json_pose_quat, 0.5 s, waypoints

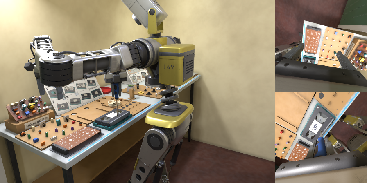R 242 63 965, 0 0 -100, -68 -73 0, 25. L 335 383 1043, 0 0 -100, 100 -1 0, 110. Base. Camera -421 881 1304, 52 -80 -30, -84 -54 -2
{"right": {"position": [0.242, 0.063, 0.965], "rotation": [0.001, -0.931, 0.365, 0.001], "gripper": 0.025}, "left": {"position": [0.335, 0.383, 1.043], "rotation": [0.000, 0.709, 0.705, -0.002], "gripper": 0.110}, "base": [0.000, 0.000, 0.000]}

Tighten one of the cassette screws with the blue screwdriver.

{"right": {"position": [0.241, 0.063, 0.968], "rotation": [0.000, -1.000, -0.007, 0.001], "gripper": 0.015}}
